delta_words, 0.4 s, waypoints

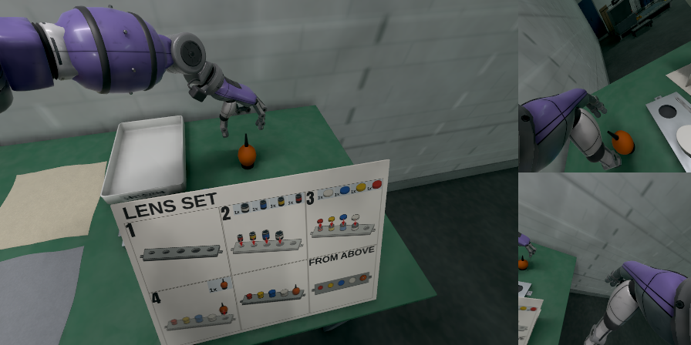R 324 46 208, 0 100 0, 21 0 98, 96, tips 15 -12 123, 21 106 124, 4 106 125, -13 107 122. L -41 386 472, 0 100 -1, -91 0 -41, 77, tips 15 -1 124, 24 -93 125, 6 -93 125, -10 -40 66. Base. Head 12 50. Camera 539, 0 77 64, 100 0 0

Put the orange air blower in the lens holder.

R up 1 tipaway 0t500500500r500500500 L right 5 down 94 away 11 ccw 1 open 1i500500500m500500500r500500500 B500500500
